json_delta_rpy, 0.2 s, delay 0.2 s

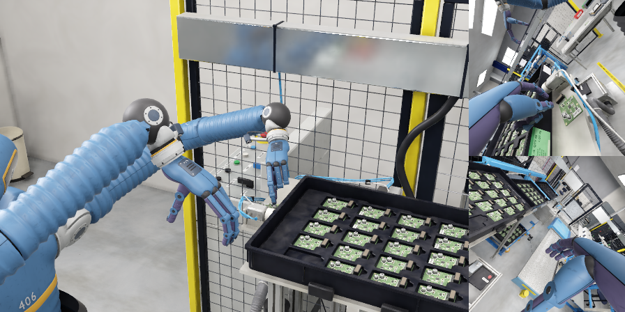R 633 25 253, 0 0 -100, 100 0 0, 116, tips 15 -27 139, 23 111 142, 6 111 142, -11 111 137. L 575 552 41, 25 -18 -95, -31 92 -25, 0, tips 24 -71 137, 23 -106 142, 7 -34 81, -9 -31 70. Camera 1153 -809 885, -42 79 -44, 89 46 -2

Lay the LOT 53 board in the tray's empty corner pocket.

{"right": {"position": {"x": 0.0, "y": -0.1, "z": 0.0}}, "left": {"position": {"x": -0.5, "y": -0.1, "z": 0.0}, "rotation": {"roll": 0.2, "pitch": 0.1, "yaw": 0.2}}}
